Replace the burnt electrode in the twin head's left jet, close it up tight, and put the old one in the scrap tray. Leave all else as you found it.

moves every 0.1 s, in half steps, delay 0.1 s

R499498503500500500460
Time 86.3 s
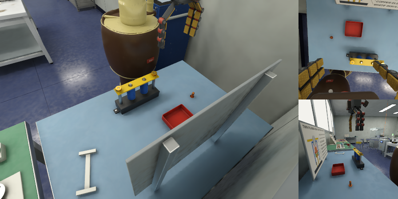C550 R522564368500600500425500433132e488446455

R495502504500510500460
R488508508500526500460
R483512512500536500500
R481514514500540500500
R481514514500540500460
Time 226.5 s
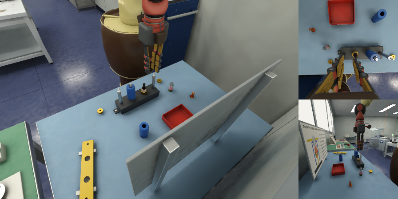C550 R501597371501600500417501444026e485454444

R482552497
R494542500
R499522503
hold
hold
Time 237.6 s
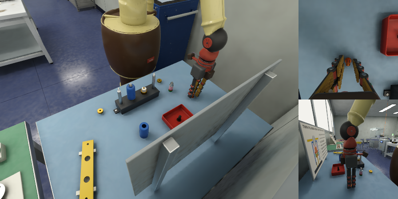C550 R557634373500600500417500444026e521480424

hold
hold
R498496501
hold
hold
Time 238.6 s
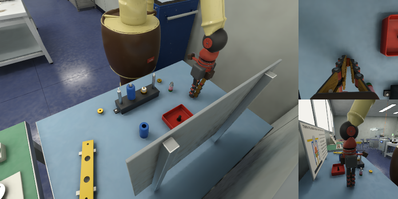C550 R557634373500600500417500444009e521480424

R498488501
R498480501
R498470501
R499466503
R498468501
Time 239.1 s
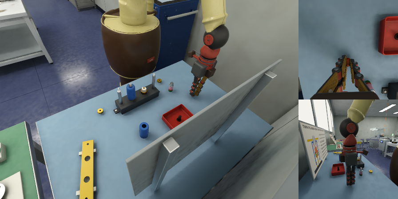C550 R557631373500600500417500444009e520478425

R498474501
hold
hold
R499498503
hold
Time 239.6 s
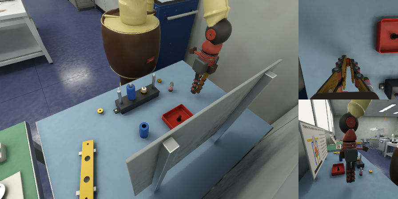C550 R557627373500600500417500444009e519475427

hold
R496478501
R492458500
R479430498
R460416498
R434414495
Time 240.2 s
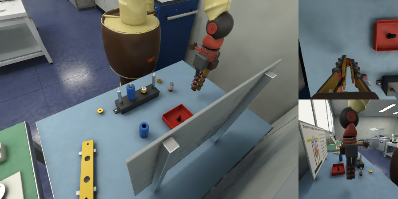C550 R556620373500600500417500444009e516471430

R415426495
R400440493
R393450491
R390456490
R391456492
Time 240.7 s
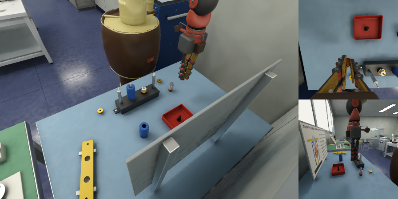C550 R535603372501600500417501444009e501459438

R391454492
R389456495
R391470492
R396490495
R417526494
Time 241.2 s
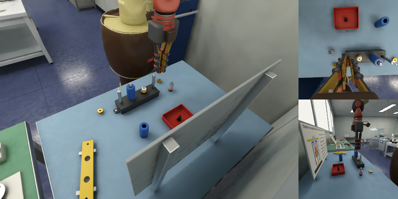C550 R511593370501600500417501444009e487453445

R442560497
R471584501
R490584501
R499564503
R501540504
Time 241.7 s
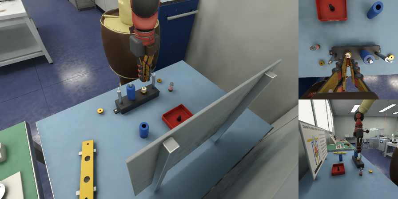C550 R495607369500600501417500444009e484459436

R499518504
hold
hold
hold
hold
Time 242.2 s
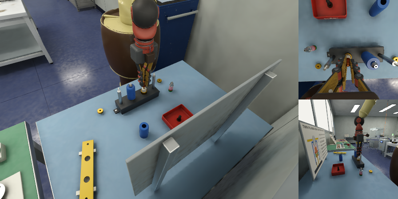C550 R495613369500600500417500444009e485461433

hold
R503496503
hold
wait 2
R499504503
R499510503
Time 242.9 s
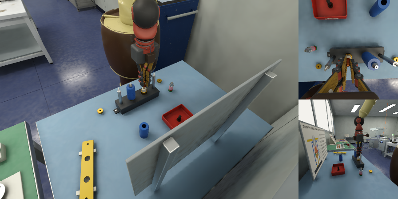C550 R495613369500600500417500444009e485461433

R501514504
R501512504
R501512504
R499512504
hold
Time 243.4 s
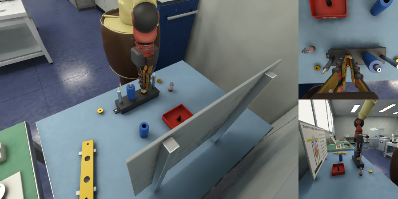C550 R495616369500600500417500444009e485463431

R499502504
Re505502482
hold
hold
hold
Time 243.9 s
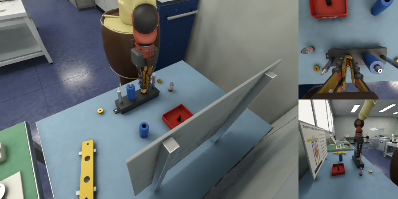C550 R495617369500600500417500444009e486463430

R499502504500500500517
hold
hold
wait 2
R501500502
hold
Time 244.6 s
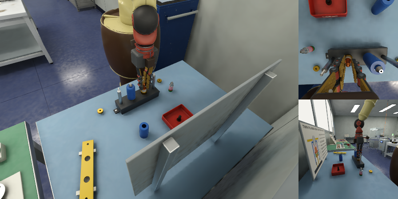C550 R495618369500600500417500444018e486463429

hold
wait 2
R499480503
R499458503500500500509
R501426502
R504410505
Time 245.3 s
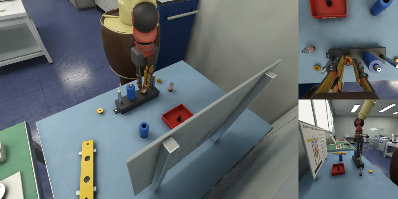C550 R495615369500600500417500444026e485462431

R515412508
R529430514
R560454525
R587474538
R604492545
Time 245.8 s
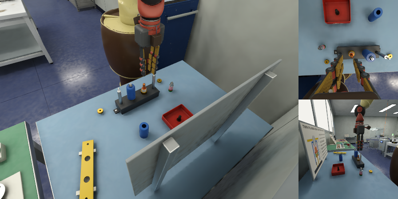C550 R501597371500600499417500444034e486453444

R607504546
R599526543
R587550538
R558576526
R532588515
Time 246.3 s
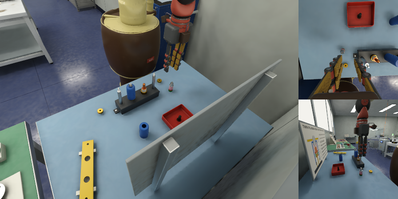C550 R526601381499600500417499444035e496455445

R509576508
R501552504
R496524501
R497508503
hold
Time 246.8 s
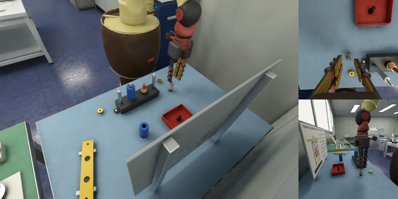C550 R531617383499600500417500444035e503462437

hold
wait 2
R498498501
R496498499
hold
hold
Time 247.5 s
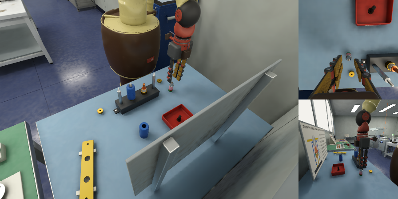C550 R531617383500600500417500444035e502462437

hold
R499512503
R499528503
R499548503
R500556500
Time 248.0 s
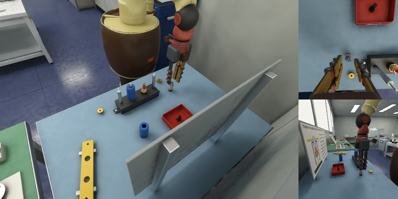C550 R530620383500600500417500444035e503464435

R497558503
R498550501
R497538503
R499524503
R500508500
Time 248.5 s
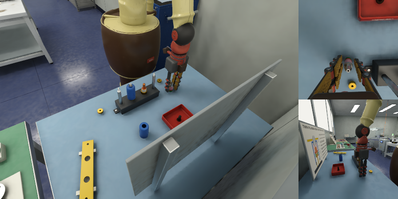C550 R530635383500600500417500444035e507472427

hold
hold
R499498503500500500482
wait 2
R498496501
hold
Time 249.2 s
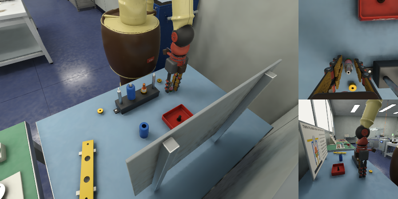C550 R530636383500600500417500444035e508473426

hold
hold
hold
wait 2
R499490503
R499480503
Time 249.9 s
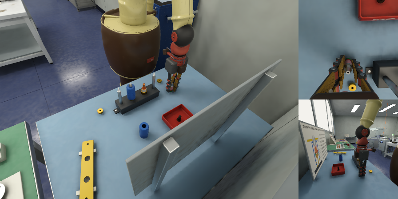C550 R530635383500600500417500444020e508473426

R500470500
R500466500
R500468500
R499474503
R499484503
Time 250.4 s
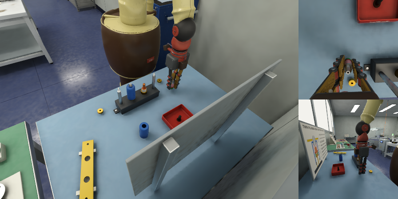C550 R530630383500600500417500444020e506470430

hold
hold
hold
R498484501
R498466501
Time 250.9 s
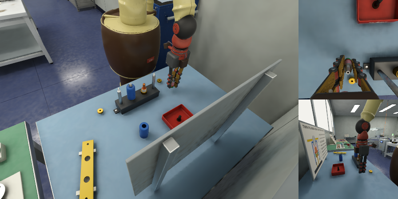C550 R530628383500600500417500444020e506469431

R498442501
R497426503
R491414499
R482410495
R468412485
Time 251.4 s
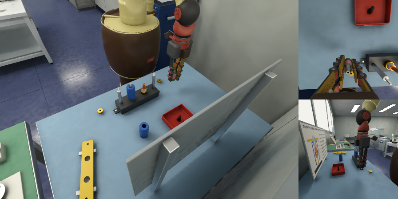C550 R530614383500600500417500444020e501461439

R452422479
R435436474
R426446471
R419456469
R417464467
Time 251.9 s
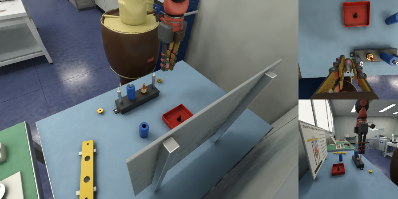C550 R517596378501600500417501444020e491453447

R417478467
R421496468
R436526476
R455552485
R477566493
